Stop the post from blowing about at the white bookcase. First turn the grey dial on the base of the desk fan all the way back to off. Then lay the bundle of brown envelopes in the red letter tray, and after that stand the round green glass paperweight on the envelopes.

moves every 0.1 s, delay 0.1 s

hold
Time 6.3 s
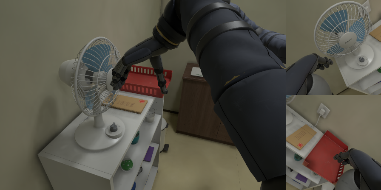C533 R555566464500600500406500533096t515488623i521606624m504606625r487607622l472604602e644557482 L499557348500600500594500467096t515512623i521394624m504394625r487393622l472396602e534536264

hold
hold
hold
hold
hold
hold
hold
R500500500
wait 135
R500503500e500504500 L500503500e500503500
R500509500e500510500 L500509500e500510500
R500517500e500517500 L500517500e500517500
R500522500e501521500 L500522500e500521500
R500527500e503522500 L500527500e500524499
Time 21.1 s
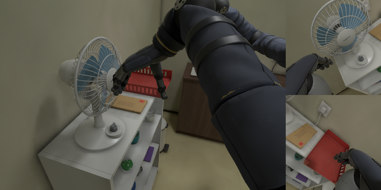C533 R555571464500600500406500533096t515488623i521606624m504606625r487607622l472604602e644561482 L499562348500600500594500467096t515512623i521394624m504394625r487393622l472396602e534540264

R500526500e502523500 L500526500e500524499
R500523500e501523500 L500524500e500523499
R500521499e500522500 L500521500e500522500
R500521499e500522500 L501521500e500522500
R500521500e500522500 L500521500e500522500
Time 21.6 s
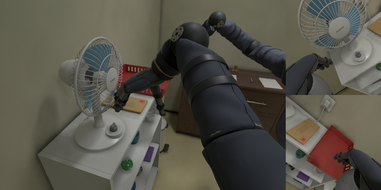C533 R555584464500600500406500533096t515488623i521606624m504606625r487607622l472604602e644573482 L499576348500600500595500467096t515512623i521394624m504394625r487393622l472396602e534552264

R500521500e500522500 L500520500e500521500
R500520500e500521500 L500520500e500521500
R500521500e500521500 L501521500e500521500
R501521500e500521500 L500521499e500521500
R501519500e499521500 L500519499e500520500
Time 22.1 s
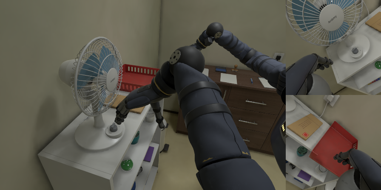C533 R555595464500600500406500533096t515488623i521606624m504606625r487607622l472604602e644585482 L499586348500600500594500467096t515512623i521394624m504394625r487393622l472396602e534564264

R500514500e497519500 L500514500e500517501
R500508500e497512500 L500507500e500511501
L500502500
hold
hold
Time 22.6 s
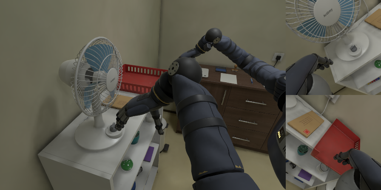C533 R555601464500600500406500533096t515488623i521606624m504606625r487607622l472604602e644593482 L499592348500600500594500467096t515512623i521394624m504394625r487393622l472396602e534571265

hold
hold
L499502500502498498500
L499503500504495495500
L498505500508491491500
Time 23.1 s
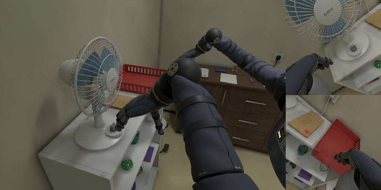C533 R556601464500600500406500533096t515488623i521606624m504606625r487607622l472604602e644592482 L499593349502600502595499469096t515512623i521394624m504394625r487393622l472396602e534571264

L497507501512486487500t500499500r500501500l500501500
L496510502516481481500t500495502i500503501m500502500
L495513503519477477500t500498501i500502501m500503500r500503500l500501501
L494515503520474475500r500502500l500502502
L495515504520474475500t500499500i500502500m500503500r500503500l500502501
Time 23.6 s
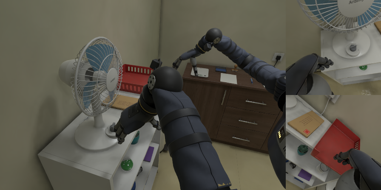C533 R556601464500600500406500533096t515488623i521606624m504606625r487607622l472604602e644592482 L498597351527590533596472497096t515509624i521396625m504396625r488396622l472397603e533576263

L495515504520474474500t500494501i500502500m500501500
L496515504519474474500t500497500m500503500r500503500l500501501
L496514505517474473500i500499499m500503500r500503500
L496514506517474473500t500498500i500498499m500505500r500505500l500501501
L496513507516474472500m500504500
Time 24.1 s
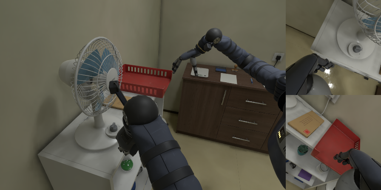C533 R556601464500600500406500533096t515488623i521606624m504606625r487607622l472604602e644592482 L496604355536554576565427521088t515505624i521404627m504400625r488400622l472401605e534587259

L496513506515474471500t500495500i500501498m500505500r500505500l500503502e504515492
L496512507515474471500t500494501i500495499m500501500r500502500e505514491
L497512507514474471500t500482501i500503500m500504500r500502500l500501500
L498511508513475470500t500497500i500502499m500505500r500504500l500502501
L497510508513476469500t500500499i500506499m500505500r500505500l500505502
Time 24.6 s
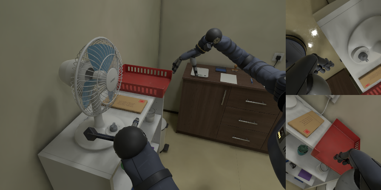C533 R556601464500600500406500533096t515488623i521606624m504606625r487607622l472604602e643593482 L493609360511515598508401515072t515492626i521405627m504406625r488405622l472405607e536596255

L496510508513476468500t500503499i500503498m500505500r500505500
L496509508512477468500t500498499i500507499m500505500r500505500
L496508509512477468500t500497500i500503500m500504500r500505500l500503501
L496508510512478467500t500496500i500504500m500505500r500505500l500505501
L496507510511478467500i500504500
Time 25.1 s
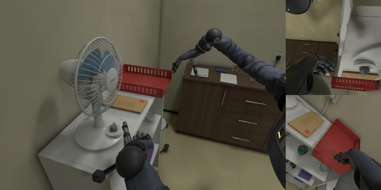C533 R555601464500600500406500533096t515488623i521606624m504606625r487607622l472604602e643593482 L489613365470498595451415483065t515492624i521412626m504414625r488414621l472411609e538603253

L495506510511478466500t500496500i500503500m500504500r500504500l500504500
L494506510511479466500i500504500
L494506511511480466500t500492500i500503500m500503500r500503500l500502500e498501504
L493505512511480466500t501480497i500510499m500506499e497496504
L493504512511480467500t500498500i500501500m500501500
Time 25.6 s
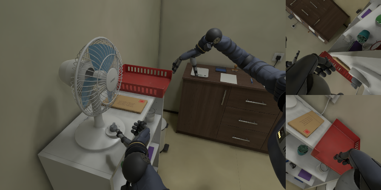C533 R556601464500600500406500533096t515488623i521606624m504606625r487607622l472604602e643593482 L484617370437510577425464444051t515485624i520418626m504419625r488419622l472416609e538606254

L495504510509483472500t499506500i501499500
L496503507507487478500
L497502504505491485500
R500499499 L498501502504494490500
L499501501
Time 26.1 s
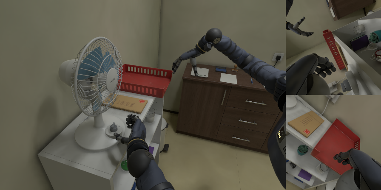C533 R556601464500600500406500533096t515488623i521606624m504606625r487607622l472604602e644593482 L481619373428530562435503424052t515486624i521419625m504420625r488419622l472417610e537602256

hold
R500500500
hold
hold
hold
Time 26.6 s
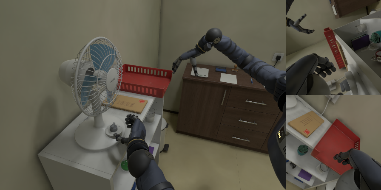C533 R555601464500600500406500533096t515488623i521606624m504606625r487607622l472604602e643593482 L481619374428531562437505423052t515486624i521419625m504420625r488419622l472417610e536602256

hold
hold
hold
hold
hold
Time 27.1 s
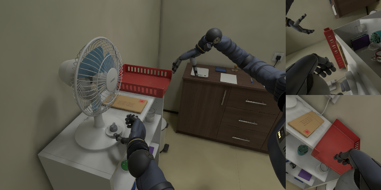C533 R555601464500600500406500533096t515488623i521606624m504606625r487607622l472604602e643593482 L481619374428531562436505423052t515486624i521419625m504420625r488419622l472417610e536602256

hold
hold
hold
hold
hold
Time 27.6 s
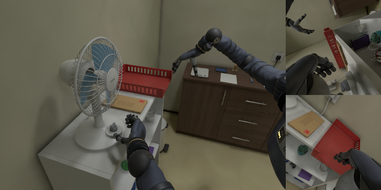C533 R555601464500600500406500533096t515488623i521606624m504606625r487607622l472604602e643593482 L481619374428531562436505423052t515486624i521419625m504420625r488419622l472417610e536602256

hold
hold
hold
hold
hold
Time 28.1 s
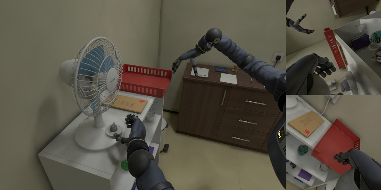C533 R555601464500600500406500533096t515488623i521606624m504606625r487607622l472604602e643593482 L481619374428531562436505423052t515486624i521419625m504420625r488419622l472417610e536602256

hold
hold
hold
hold
hold
